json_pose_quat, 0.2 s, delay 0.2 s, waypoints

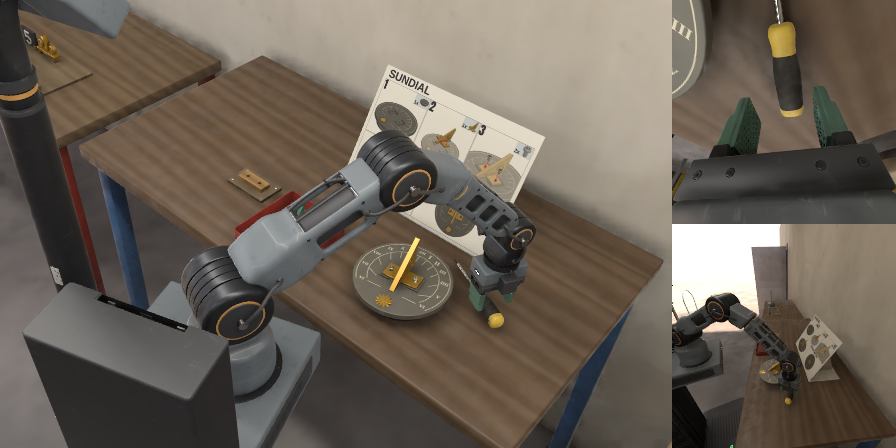R 470 -350 903, 0 1 -100, 68 -73 -1, 56. Base. Camera -570 -413 1982, 69 27 -67, 39 -92 3
{"arm": {"position": [0.470, -0.350, 0.903], "rotation": [0.004, -0.931, -0.365, -0.001], "gripper": 0.056}, "base": [0.000, 0.000, 0.000]}

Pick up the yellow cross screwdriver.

{"arm": {"position": [0.470, -0.354, 0.901], "rotation": [0.003, -0.934, -0.358, -0.002]}, "base": [-0.001, 0.000, -0.001]}
